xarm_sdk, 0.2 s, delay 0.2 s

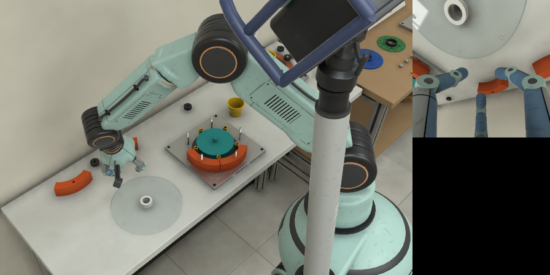R 484 189 924, 15 -35 -92, 97 24 6, 49, tips 0 -32 147, 28 16 147, -28 16 147. Base. Camera -211 755 1932, 42 -55 -72, -79 -61 1
arm.set_servo_cartesian([484.2, 188.9, 923.6, 176.2, 22.3, 102.6])
arm.set_gripper_position(294)
arm.move_thumb(0.0, -32.2, 146.9)
arm.move_index(28.4, 16.4, 146.6)
arm.move_middle(-28.4, 16.2, 146.7)
base.move(0.0, 0.0, 0.0)

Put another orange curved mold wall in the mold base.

arm.set_servo_cartesian([535.4, 254.1, 922.7, 173.7, 18.1, 117.9])
arm.move_index(28.5, 16.4, 146.5)
arm.move_middle(-28.3, 16.1, 146.8)
base.move(0.0, -0.1, 0.0)
